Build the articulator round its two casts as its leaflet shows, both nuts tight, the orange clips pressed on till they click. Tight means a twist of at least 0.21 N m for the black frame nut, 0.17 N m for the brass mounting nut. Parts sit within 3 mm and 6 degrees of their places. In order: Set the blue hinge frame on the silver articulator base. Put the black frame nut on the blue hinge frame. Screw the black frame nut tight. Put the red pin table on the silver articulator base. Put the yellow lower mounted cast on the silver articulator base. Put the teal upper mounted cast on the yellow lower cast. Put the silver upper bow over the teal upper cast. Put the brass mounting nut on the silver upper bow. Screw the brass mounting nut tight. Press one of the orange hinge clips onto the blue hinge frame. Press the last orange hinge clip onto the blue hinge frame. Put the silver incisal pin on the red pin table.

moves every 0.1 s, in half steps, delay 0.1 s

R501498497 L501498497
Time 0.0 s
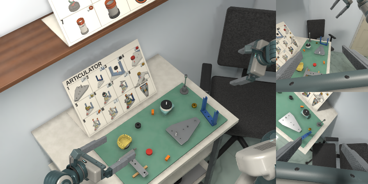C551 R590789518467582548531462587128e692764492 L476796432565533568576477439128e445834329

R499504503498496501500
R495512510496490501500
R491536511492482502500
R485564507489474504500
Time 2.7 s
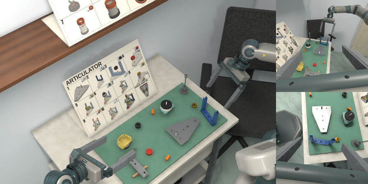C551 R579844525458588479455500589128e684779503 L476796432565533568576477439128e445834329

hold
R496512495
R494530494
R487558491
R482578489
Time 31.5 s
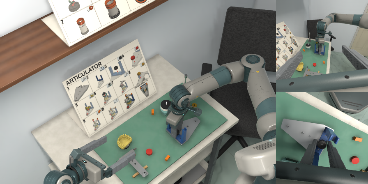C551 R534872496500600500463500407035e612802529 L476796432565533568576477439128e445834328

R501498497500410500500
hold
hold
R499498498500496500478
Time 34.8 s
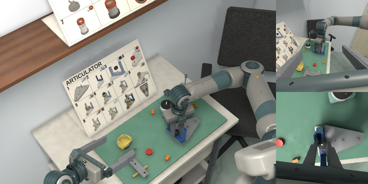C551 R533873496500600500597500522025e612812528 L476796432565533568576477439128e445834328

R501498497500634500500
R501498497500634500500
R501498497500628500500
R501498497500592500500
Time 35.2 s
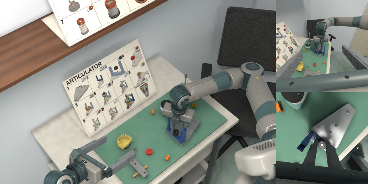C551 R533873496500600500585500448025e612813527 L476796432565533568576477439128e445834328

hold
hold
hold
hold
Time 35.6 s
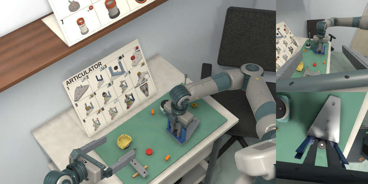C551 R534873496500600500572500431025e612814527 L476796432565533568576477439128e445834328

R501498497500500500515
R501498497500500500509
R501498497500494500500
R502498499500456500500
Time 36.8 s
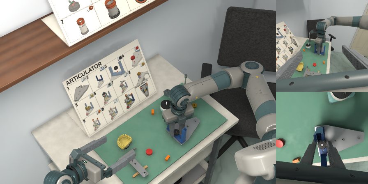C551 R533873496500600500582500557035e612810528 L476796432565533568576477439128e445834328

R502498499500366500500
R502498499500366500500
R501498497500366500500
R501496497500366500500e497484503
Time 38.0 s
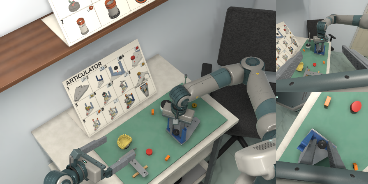C551 R534873496500600500402500518035e612805529 L476796432565533568576477439128e445834328

R501498497500366500500
R501498497500366500500
R501498497500366500500
R500498500500366500500
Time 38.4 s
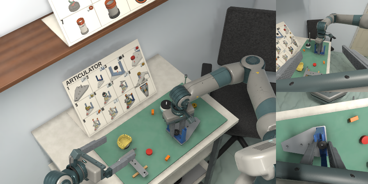C551 R534873496500600500418500443035e612804529 L476796432565533568576477439128e445834328

R500498500500366500500e492488500
R502498499500366500500
R501498497500374500500
R501498497500410500500
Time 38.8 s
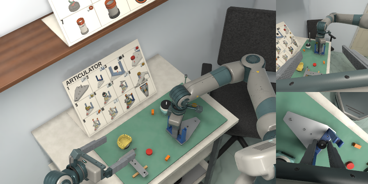C551 R534873496500600500481500402035e612802530 L476796432565533568576477439128e445834328

hold
hold
R501498497500496500478
hold
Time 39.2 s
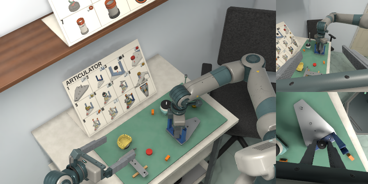C551 R533873496500600500502500400026e612802530 L476796432565533568576477439128e445834328

hold
hold
R501498497502508499500
R501498497500544500500
R501498497500586500500
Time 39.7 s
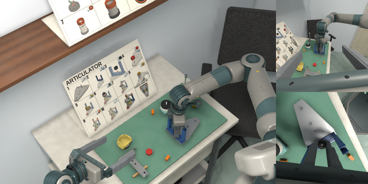C551 R533873496500600500496500400026e612802530 L476796432565533568576477439128e445834328

R501498497500618500500
R501498497500630500500e496504499
R501498497500632500500
R501498497500634500500
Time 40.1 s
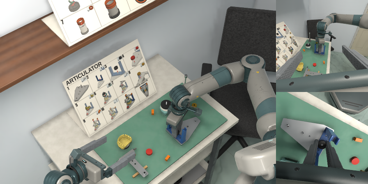C551 R533873496500600500431500427025e612803529 L476796432565533568576477439128e445834328

R501498497500634500500
R501498497500634500500
R501498497500634500500
R501498497500634500500e496504499
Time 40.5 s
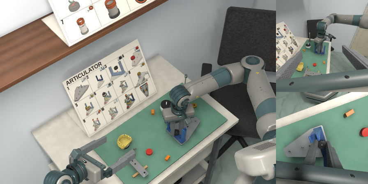C551 R533873496500600500400500497025e612805529 L476796432565533568576477439128e445834328

R501498497500634500500
R501498497500634500500
R501498497500634500500
R501498497501634502500
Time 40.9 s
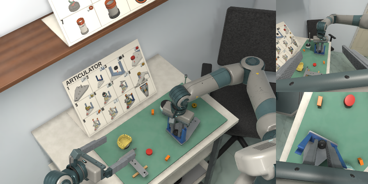C551 R533873496500600500427500568025e612806529 L476796432565533568576477439128e445834328

R501498497501634502500
R501498497501634502500
R501498497500634500500e497508499
R501498497500634500500
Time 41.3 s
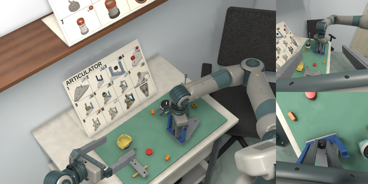C551 R533873496500600500497500600025e612808528 L476796432565533568576477439128e445834328

R501498497502634499500
R501498497502634499500
R501498497502634499500
R501498497502634499500
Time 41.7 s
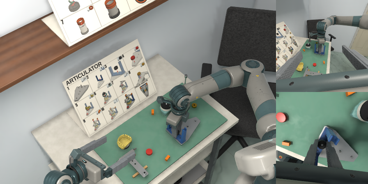C551 R533873496500600500568500573025e612810528 L476796432565533568576477439128e445834328

R501498497502634499500e493510498
R501498497502634499500
R501498497500636500500
R501498497500636500500
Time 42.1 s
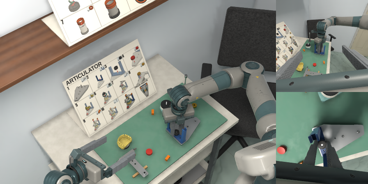C551 R533873496500600500600500503025e612812528 L476796432565533568576477439128e445834328

R501498497500634500500
R501498497500626500500e495508497
R501498497500590500500
R501498497500550500500
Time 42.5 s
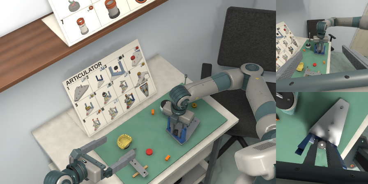C551 R533873496500600500577500436025e612814527 L476796432565533568576477439128e445834328

hold
hold
hold
hold
R501498497500500500515
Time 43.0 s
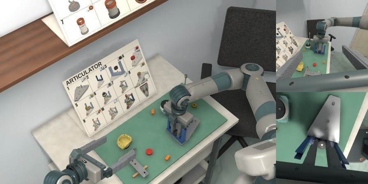C551 R533873496500600500572500430025e612814527 L476796432565533568576477439128e445834328

R501498497500500500509
hold
hold
R502498499500476500500
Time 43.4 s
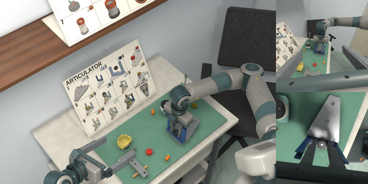C551 R534873496500600500572500430034e612814527 L476796432565533568576477439128e445834328

R502498499500434500500
R502498499500396500500
R499498498500374500500
R499498498500368500500
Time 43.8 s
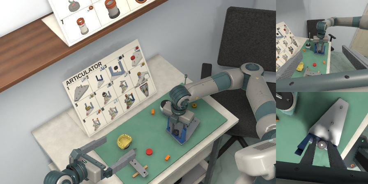C551 R534873496500600500593500463034e612813527 L476796432565533568576477439128e445834328

R499498498500366500500e495486504
R502498499500366500500
R502496499500366500500
R501496497500366500500
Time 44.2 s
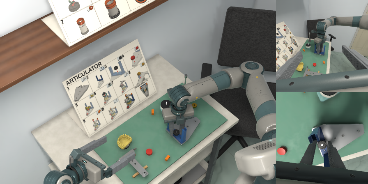C551 R533873496501600500592499539034e612811528 L476796432565533568576477439128e445834328

R501496497500366500500
R501498497500366500500e499488503
R502500499500366500500
R502498499500366500500
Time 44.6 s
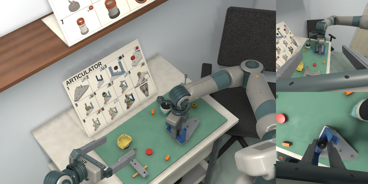C551 R534873496501600500537499593034e612809528 L476796432565533568576477439128e445834328

R501498497500366500500
R501498497500366500500
R501498497500366500500
R502498499500366500500e499488503
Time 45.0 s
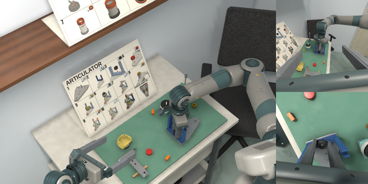C551 R533873496500600501461499592034e612808529 L476796432565533568576477439128e445834328

R502498499499366498500
R501498497499366498500
R499498498499366498500
R499498498500366500500
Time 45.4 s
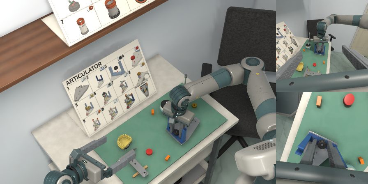C551 R534873496500600500407500537034e612806529 L476796432565533568576477439128e445834328

R502498499500366500500e496488501
R502498499500366500500
R502498499500366500500
R501498497500366500500
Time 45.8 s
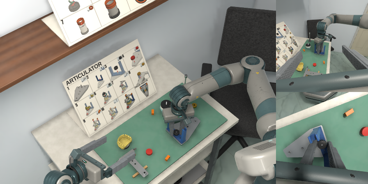C551 R534873496500600500408500461034e612804529 L476796432565533568576477439128e445834328

R501498497500366500500
R501498497500366500500e492488500
R501498497499366498500
R502498499500390500500
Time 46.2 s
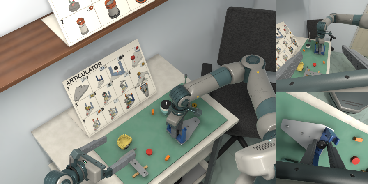C551 R534873496500600500463500407034e612802529 L476796432565533568576477439128e445834328

R499496498500432500500
R501498497500470500500
hold
R501498497500498500478
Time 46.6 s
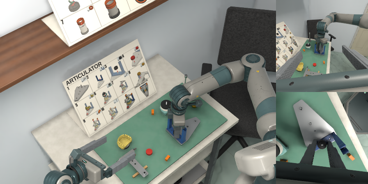C551 R533873496500600500502500400034e612802530 L476796432565533568576477439128e445834328

hold
hold
hold
R501498497500524500500
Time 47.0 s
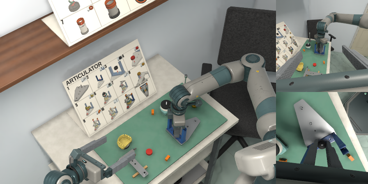C551 R533873496500600500502500400025e612802530 L476796432565533568576477439128e445834328

R501498497500564500500
R501498497500602500500
R501498497500624500500
R501498497500630500500e493506498
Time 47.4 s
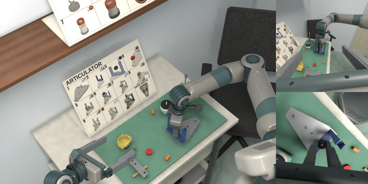C551 R533873496500600500456500410025e612803529 L476796432565533568576477439128e445834328

R501498497500632500500
R501498497500632500500
R501498497500632500500
R502498499500630500500
